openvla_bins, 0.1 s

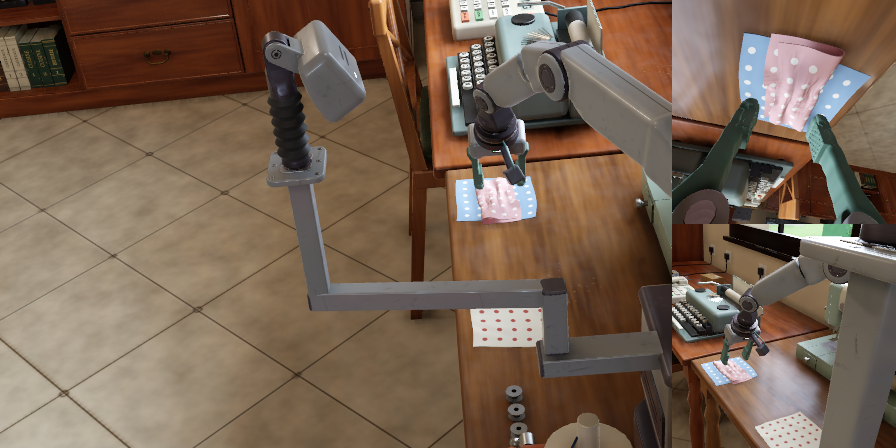R 268 -78 1839, 16 53 83, -99 8 14, 50. Camera 1035, -14 -83 -55

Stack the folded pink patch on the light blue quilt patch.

128 121 114 118 129 129 128
